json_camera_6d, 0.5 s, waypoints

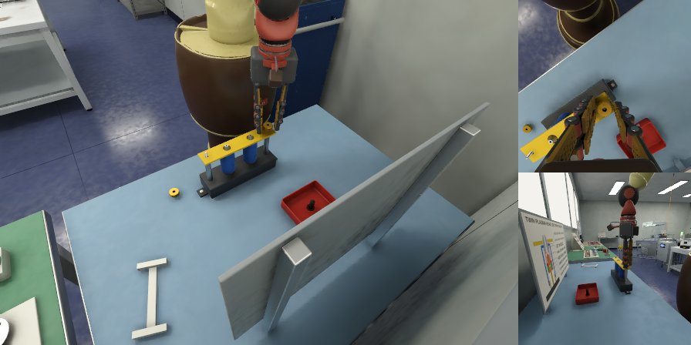R 23 -126 640, -4 64 77, 100 -1 6, 32. Camera 1377, 4 -64 -76
{"arm": {"position": [0.023, -0.126, 0.640], "rotation": [-0.051, -0.768, 0.638, 0.998, -0.014, 0.062], "gripper": 0.032}}

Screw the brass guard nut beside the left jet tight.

{"arm": {"position": [0.023, -0.127, 0.640], "rotation": [-0.051, -0.767, 0.640, 0.998, -0.013, 0.063], "gripper": 0.014}}
